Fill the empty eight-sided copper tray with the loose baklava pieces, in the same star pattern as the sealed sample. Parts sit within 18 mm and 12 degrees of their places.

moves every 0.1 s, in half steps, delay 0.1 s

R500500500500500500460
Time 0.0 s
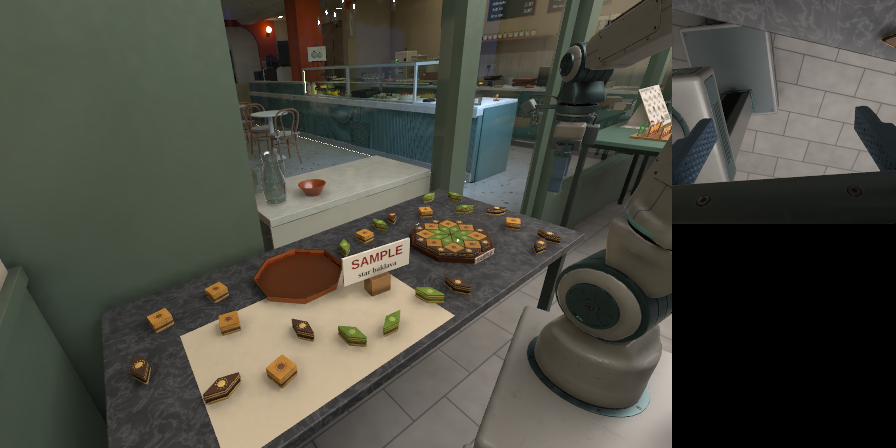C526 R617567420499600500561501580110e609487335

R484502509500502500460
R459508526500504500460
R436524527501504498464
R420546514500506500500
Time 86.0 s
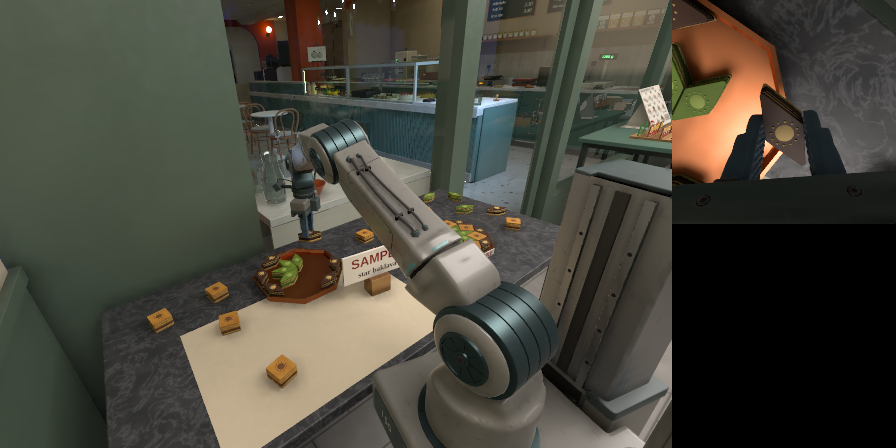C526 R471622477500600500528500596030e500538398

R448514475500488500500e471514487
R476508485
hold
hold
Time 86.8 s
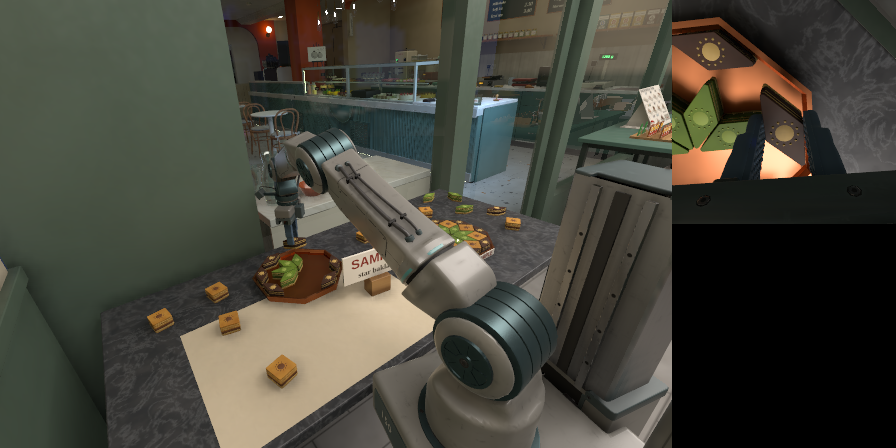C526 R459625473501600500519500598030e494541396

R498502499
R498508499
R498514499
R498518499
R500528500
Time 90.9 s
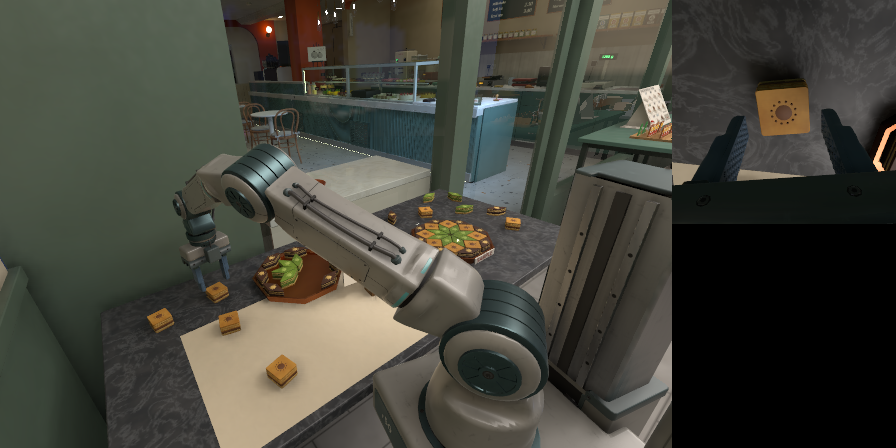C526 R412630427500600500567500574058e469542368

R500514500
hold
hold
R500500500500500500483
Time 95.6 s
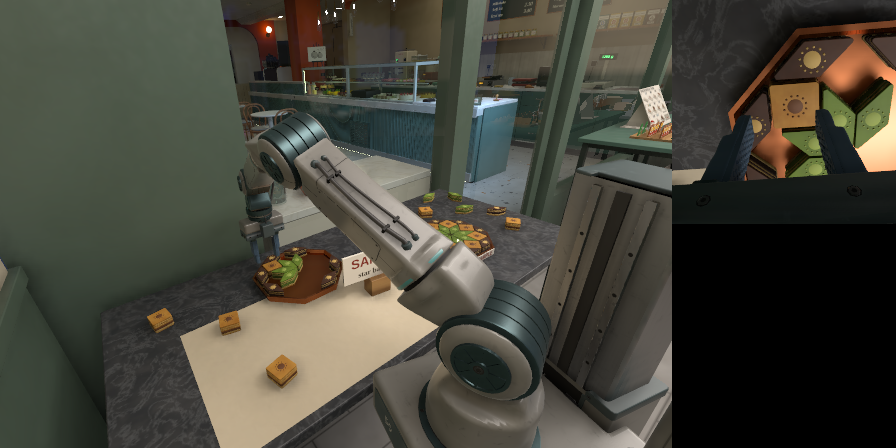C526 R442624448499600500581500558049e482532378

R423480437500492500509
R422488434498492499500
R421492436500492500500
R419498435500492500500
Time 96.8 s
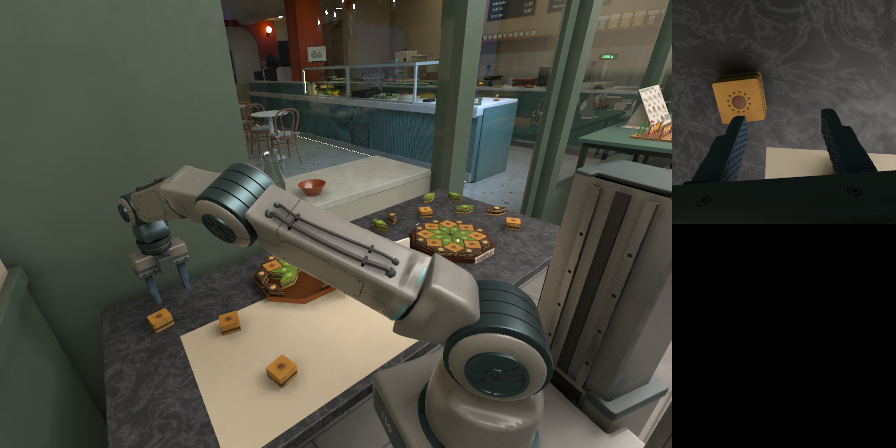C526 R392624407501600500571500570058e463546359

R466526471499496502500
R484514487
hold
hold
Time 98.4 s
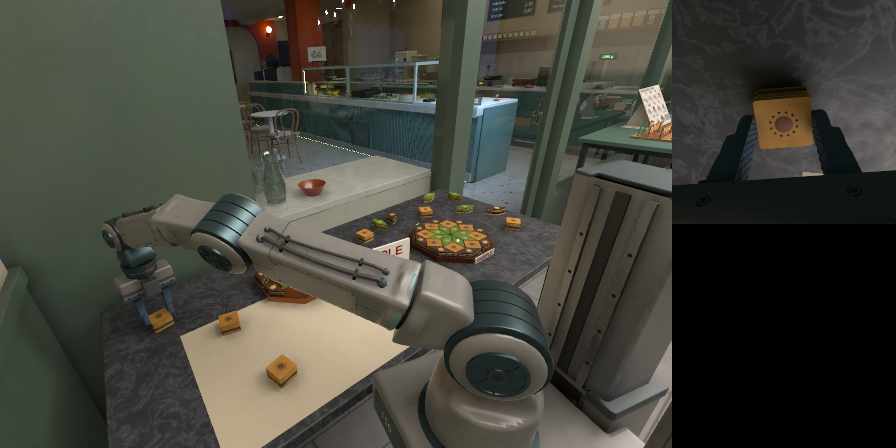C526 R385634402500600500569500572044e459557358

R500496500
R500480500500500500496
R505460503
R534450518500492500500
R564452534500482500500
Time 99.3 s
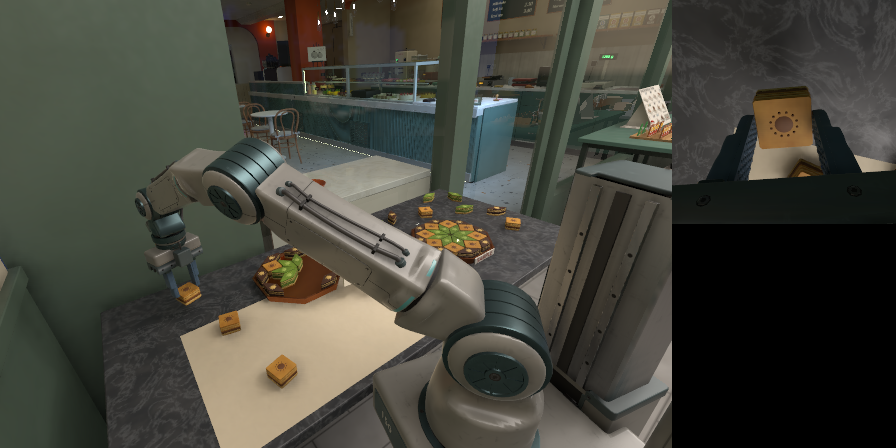C526 R404621412500600500555500583044e467537359

R598486554500476500500
R599492552501474498500
R597496551501474498500e541464521
R597502551500476500500e540470523
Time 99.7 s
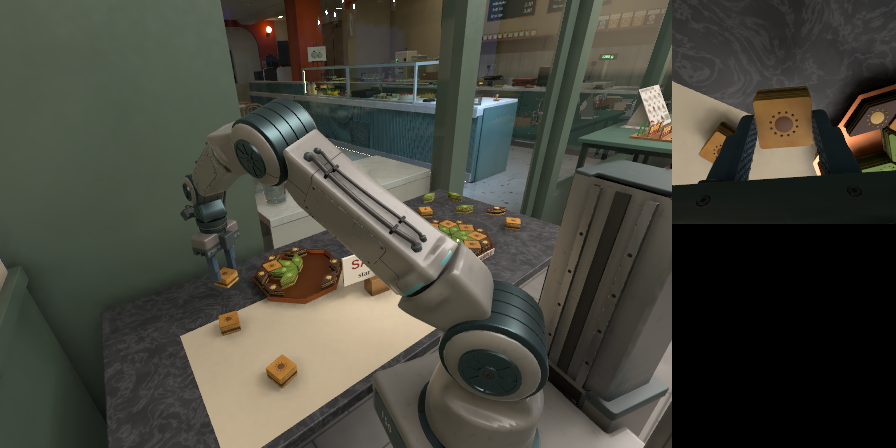C526 R425618423500600500538500592044e478525363

R594510549500478500500
R587516546500478500500
R566520537501482498500
R546524524501486498500
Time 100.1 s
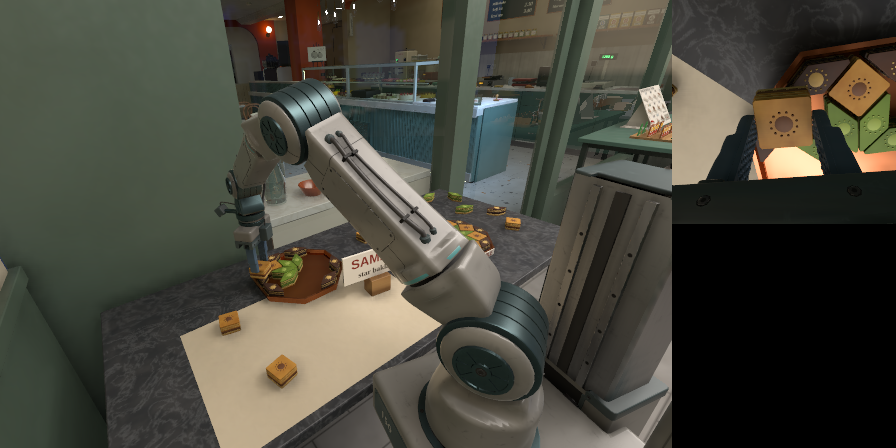C526 R444621434499600500523500597044e487520369

R521516511
hold
hold
R500500500
hold
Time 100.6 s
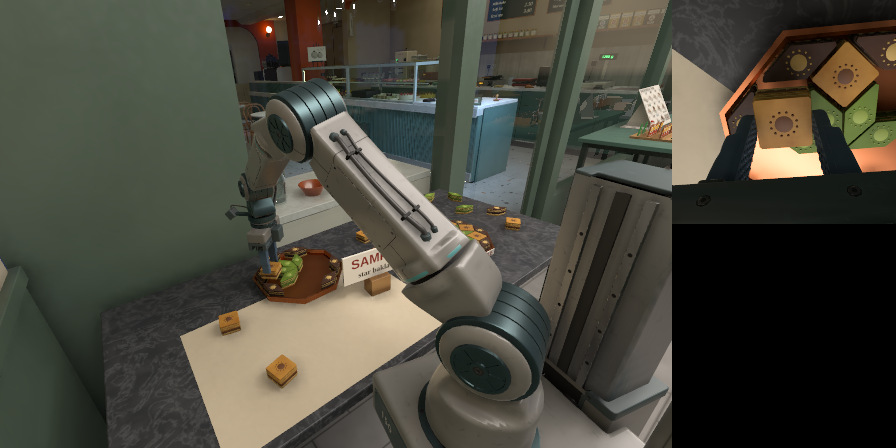C526 R448624436500600501518499598044e489520372

R503504499
R503508499
R501514498
R500518500
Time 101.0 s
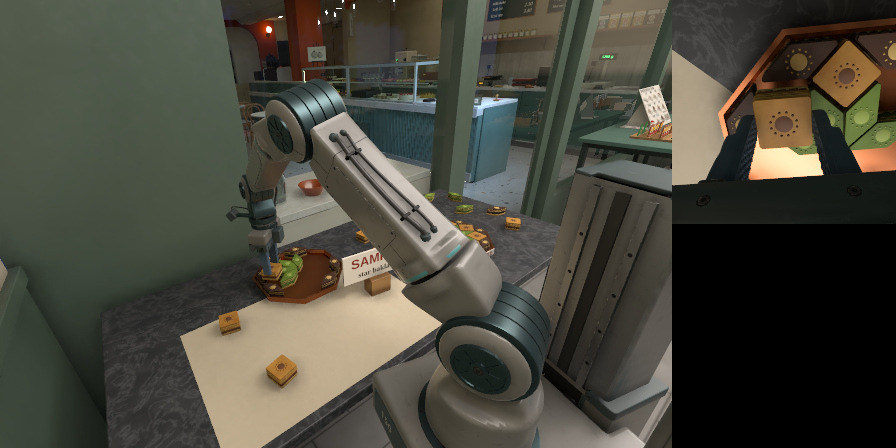C526 R449625436500600501518499598044e488520372

R500524500
R500526500
R500524500
R500518500
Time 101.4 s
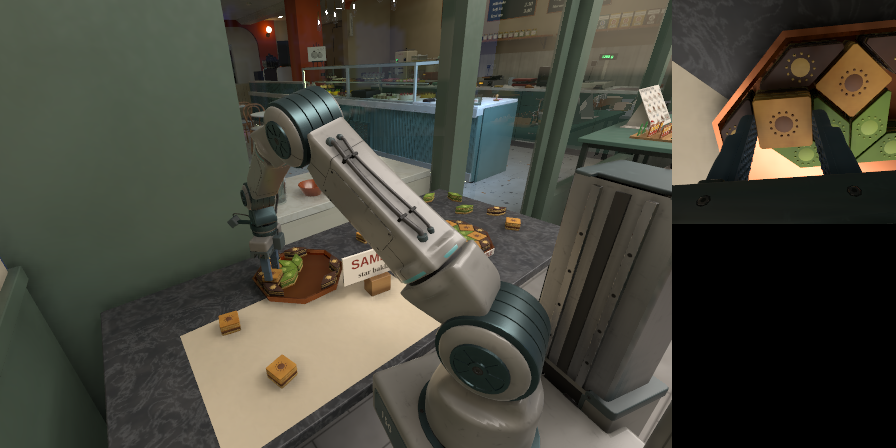C526 R449630436500600501518499598044e487522373

hold
hold
hold
hold
R500500500498498499514
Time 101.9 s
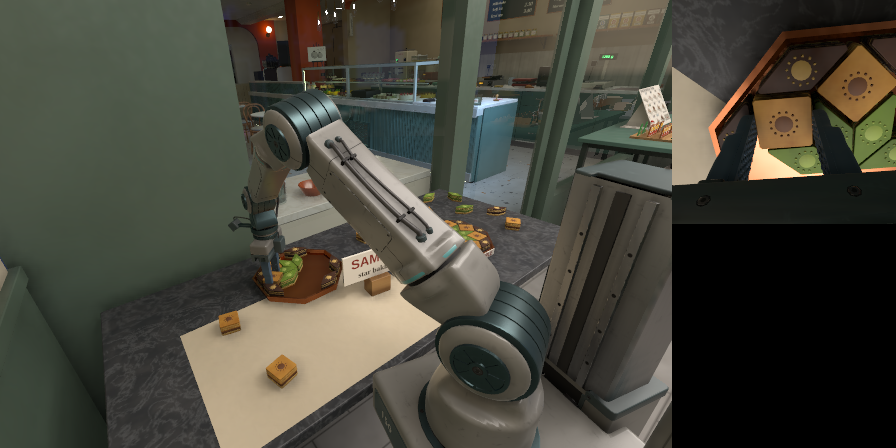C526 R449632436500600501518499598044e487523374

R501500498498498499505
R500500500500500500500
hold
R500496500
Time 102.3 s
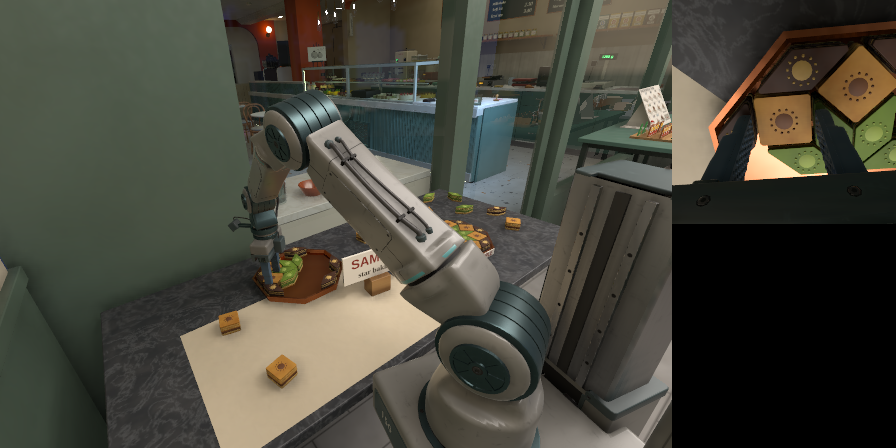C526 R449632436500600500518500598049e487523374

R500480500
R498460495500498500500
R486450470499486502500
R472452442500474500500
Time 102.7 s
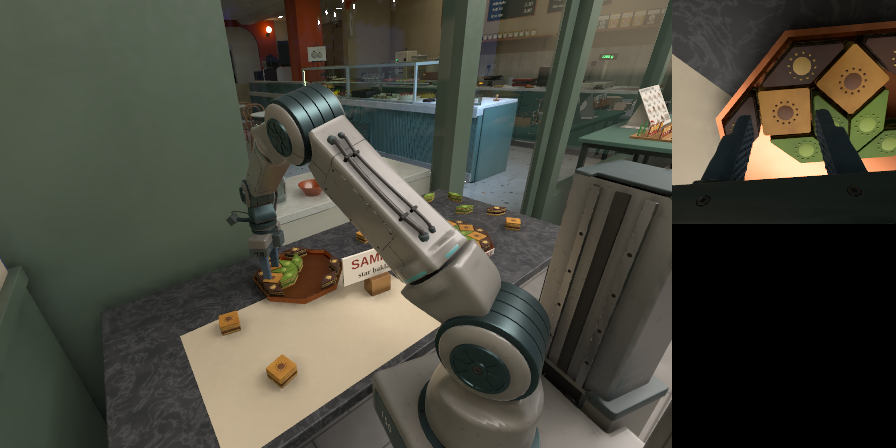C526 R448626435500600500516500599049e488521373

R461466420500468500500
R454480410500464500509
R454496410500464500500
R453508410500464500500
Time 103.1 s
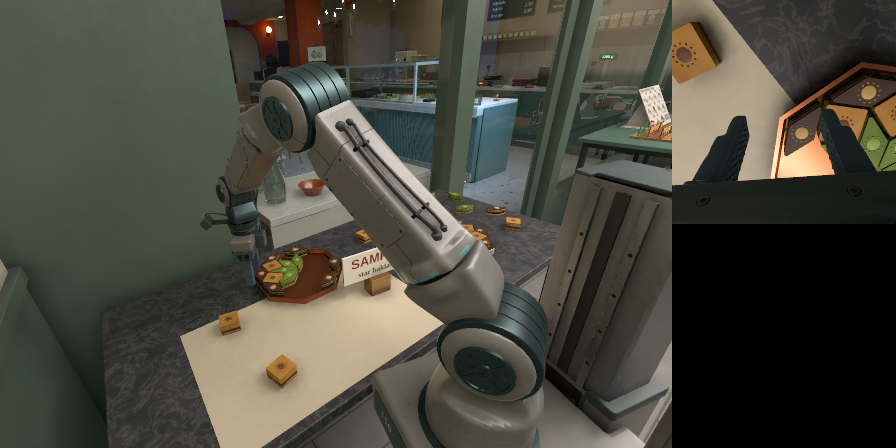C526 R440620418500600500491500600058e489514364

R457520414500466500500
R462528421498468499500
R472532442498474499500
R481532463500482500500
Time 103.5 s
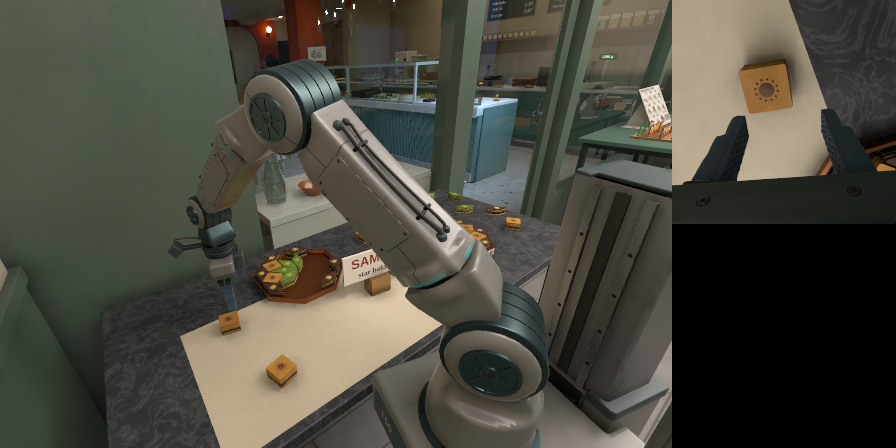C526 R431625400500600500467500595058e486513357

R491520482
R497506494500498500500
R500500500
hold
R500502500
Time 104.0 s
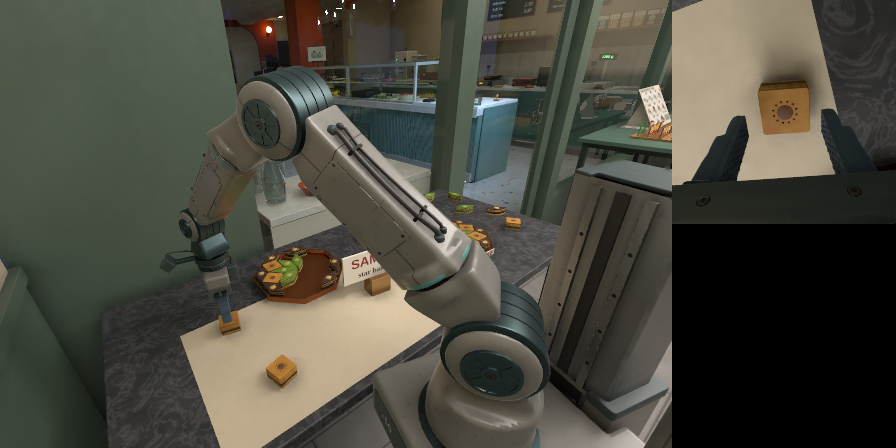C526 R429628397500600500462500593058e484515356

R499514502
R501528503
R501530503
R502522501
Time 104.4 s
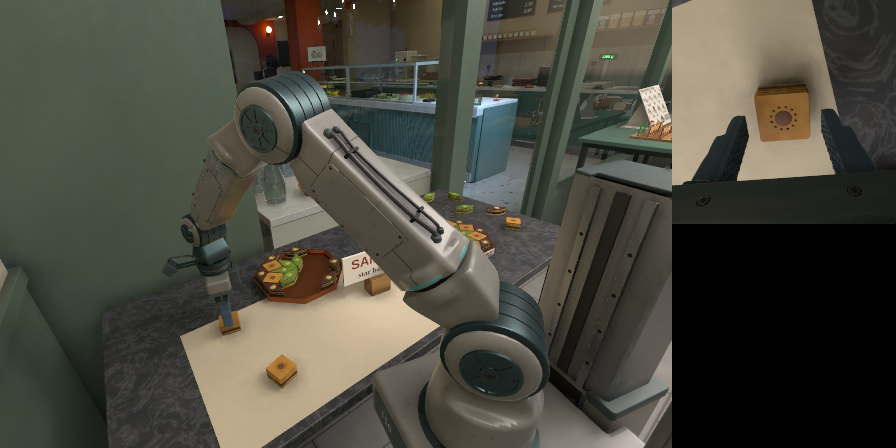C526 R429632397500600500462500593058e483516357

R500510500
hold
hold
R501500498500500500483
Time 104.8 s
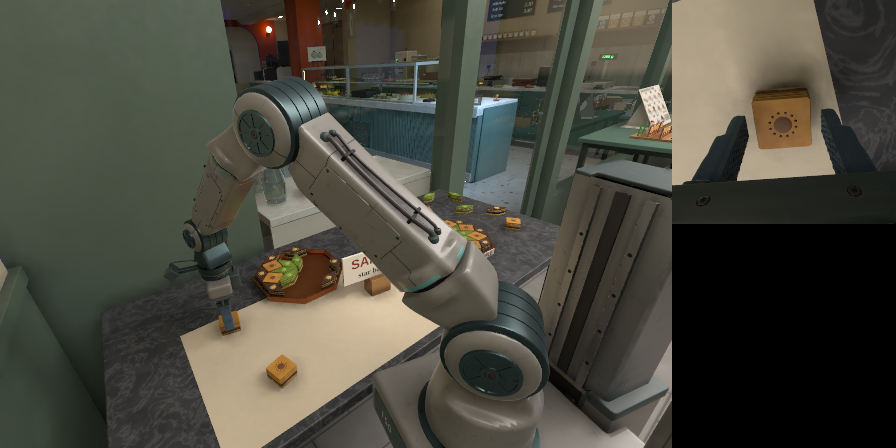C526 R429634398500600500462500593058e482518358

hold
hold
hold
R502488501500500500496
R502468501
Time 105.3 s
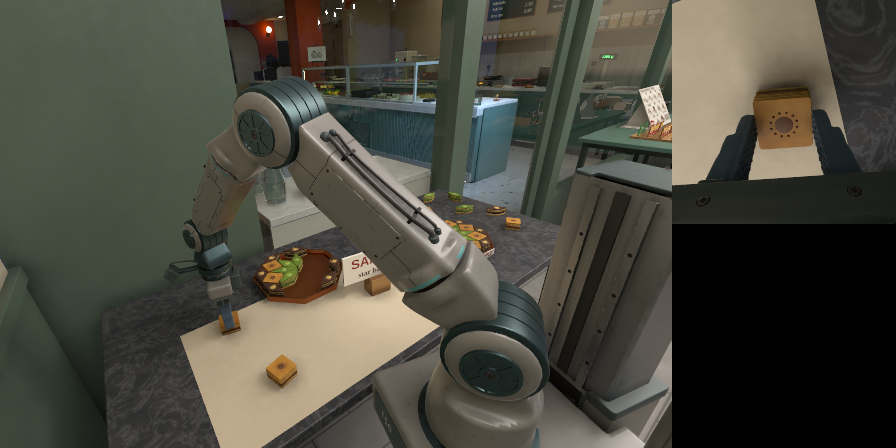C526 R429634397500600500462500593044e482517357

R508454520500506500500
R516450551500514500500
R528458580500520500500
R534464595500524500500
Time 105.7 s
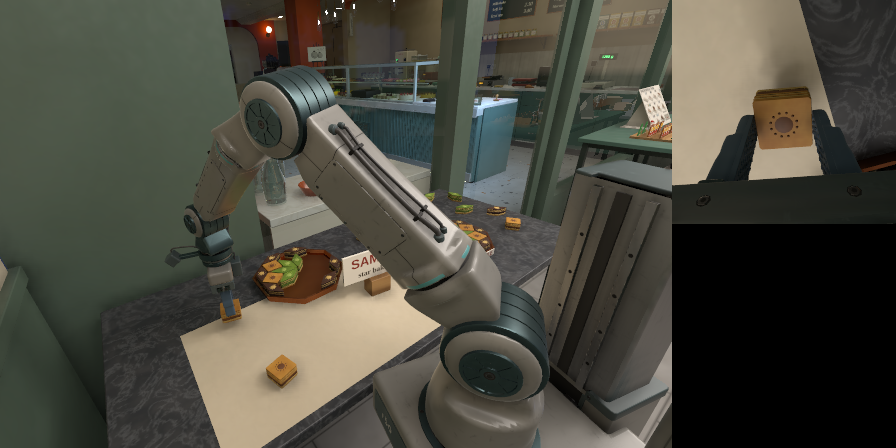C526 R431626402500600500467500594044e485514358

R536474598500524500500
R537480601500524500500
R536486603500524500500
R538490604500524500500
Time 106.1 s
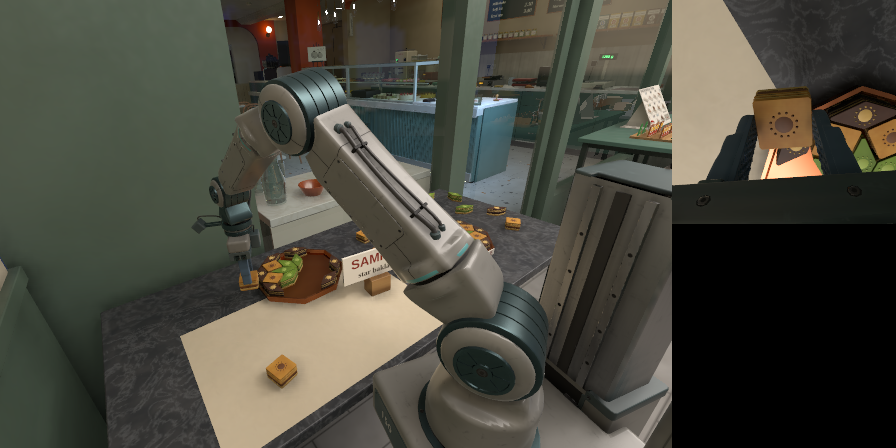C526 R439620423500600500484500599044e489516366

R537496601500524500500
R536500603502524501500
R537508601502524501500
R536516596500524500500
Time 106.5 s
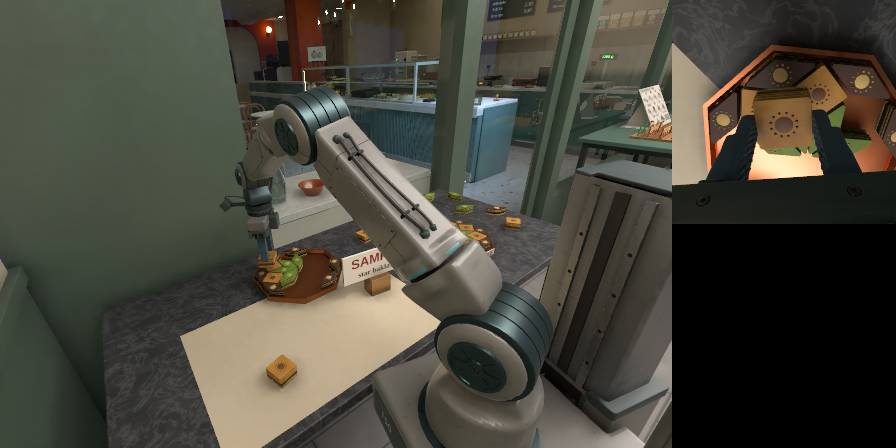C526 R447619445500600500502500600044e490523378

R531522579500520500500
R521524559502514501500
R512518533502508501500
R504508514
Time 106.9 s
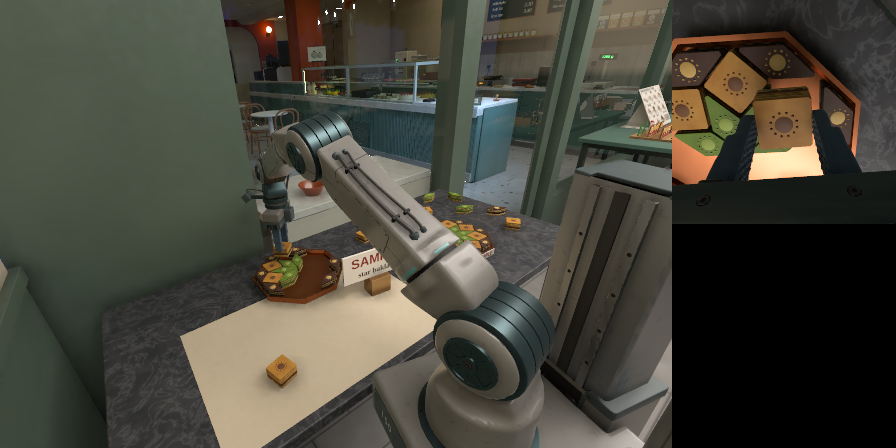C526 R453622461500600499515501599044e491534389

R501502503500502500500
hold
hold
R500502500
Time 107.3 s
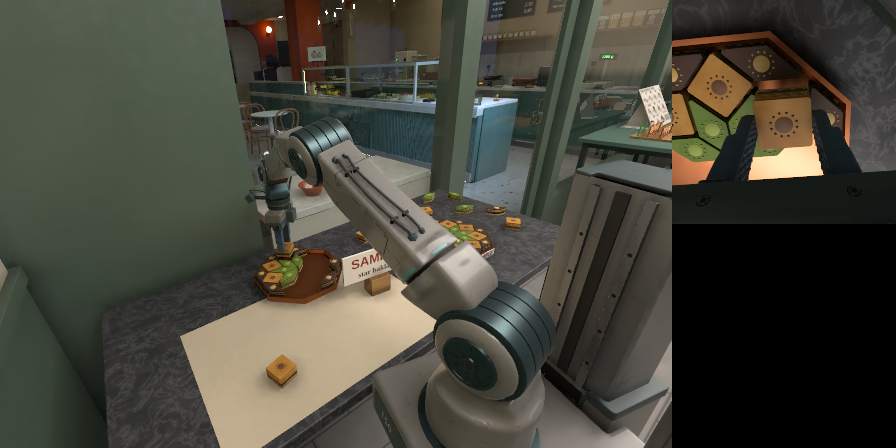C526 R454624464500600500518500598044e492536391

R500504500
R501512498
R501518498
R498524499
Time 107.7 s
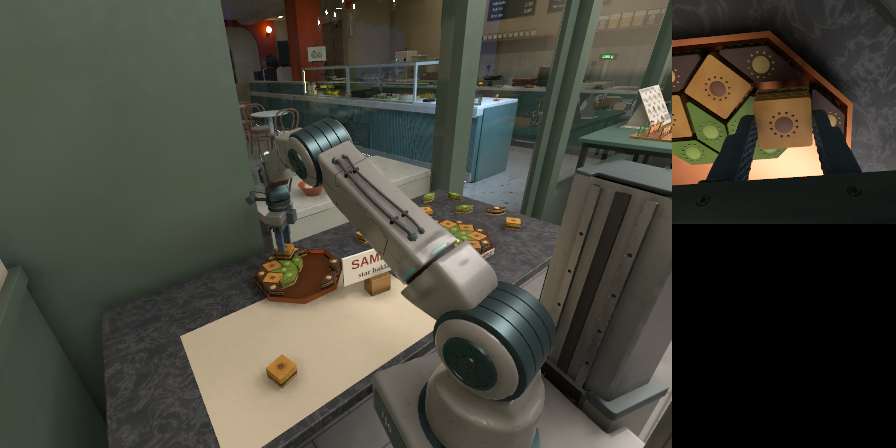C526 R454625464500600500518500598044e491536391

R498526499
R500522500
R500516500
R500508500
